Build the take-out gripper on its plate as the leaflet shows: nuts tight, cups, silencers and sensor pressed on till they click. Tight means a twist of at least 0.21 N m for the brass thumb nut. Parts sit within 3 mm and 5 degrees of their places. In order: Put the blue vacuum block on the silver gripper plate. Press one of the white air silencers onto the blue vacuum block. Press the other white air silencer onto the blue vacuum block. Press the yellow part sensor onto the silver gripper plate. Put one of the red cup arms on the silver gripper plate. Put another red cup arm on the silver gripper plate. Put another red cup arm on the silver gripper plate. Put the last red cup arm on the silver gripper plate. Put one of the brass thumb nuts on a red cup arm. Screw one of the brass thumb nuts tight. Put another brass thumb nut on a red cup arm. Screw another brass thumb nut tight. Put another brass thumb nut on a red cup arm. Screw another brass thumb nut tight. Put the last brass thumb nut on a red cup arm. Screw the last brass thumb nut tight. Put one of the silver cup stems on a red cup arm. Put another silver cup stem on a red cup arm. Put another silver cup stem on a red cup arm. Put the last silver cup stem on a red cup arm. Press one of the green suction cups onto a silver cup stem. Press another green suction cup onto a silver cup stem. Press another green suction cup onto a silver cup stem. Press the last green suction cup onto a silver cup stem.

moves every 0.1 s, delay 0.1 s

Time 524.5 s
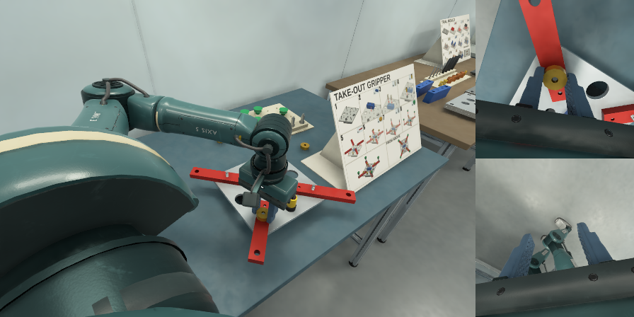C540 R621591195501600500495500400061e587540127 L514610332500600499425501566029e441550349 E550540

L500500500500507500500
L500500500500513500500
L500500500500519500500
L500500500500516500500
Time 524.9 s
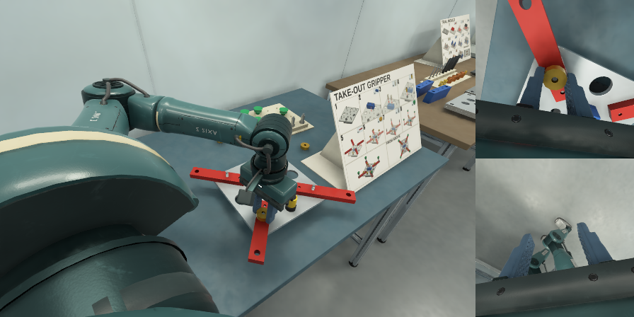C540 R621591195501600500495500400061e587540127 L514610332500600499436501577029e441550349 E550540

L500500500500495500500
hold
hold
hold
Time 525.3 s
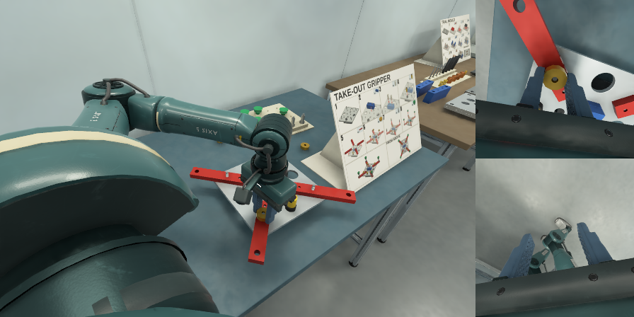C540 R621591195501600500495500400061e587540127 L514610332500600499437501577029e441550349 E550540

hold
L500500500500502500500
L500500500500505500500
L500500500500505500500
hold
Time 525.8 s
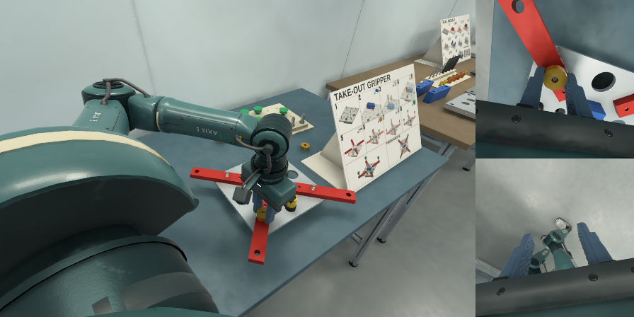C540 R621591195501600500495500400061e587540127 L514610332500600499439501579029e441550349 E550540

hold
L500500500500502500515
L500499500
L500492500
L499485500500499500511
